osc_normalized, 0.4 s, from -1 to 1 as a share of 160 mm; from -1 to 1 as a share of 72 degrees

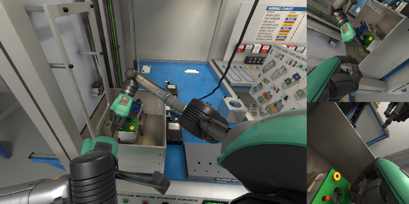R 523 -195 978, 15 28 -95, -73 68 8, 8, tips 16 30 125, 16 63 126, 6 45 63, -10 43 56, -22 42 51. L 319 -63 1072, 26 25 -93, -83 55 -9, 0, tips 33 -78 95, 29 -110 121, 5 -40 64, -10 -37 59, -22 -38 54. Base. Head -36 36. Camera 84 -52 1436, 65 -47 -60, -58 -81 2

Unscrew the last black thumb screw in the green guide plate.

[-0.002, 0.010, 0.007, 0.010, -0.026, -0.350, 0.75, -0.004, -0.101, 0.025, -0.008, 0.089, 0.022, 0.000, 0.000, 0.000, 0.000, 0.000, 0.000, 0.000, 0.000, 0.000, 0.000, 0.000, 0.000, 0.000, 0.000, 0.000, 1.00, 0.000, 0.000, 0.000, 0.000, 0.000, 0.000, 0.000, 0.000, 0.000, 0.000, 0.000, 0.000, 0.000, 0.000, 0.000, 0.000, 0.000, 0.000, 0.000, 0.000]
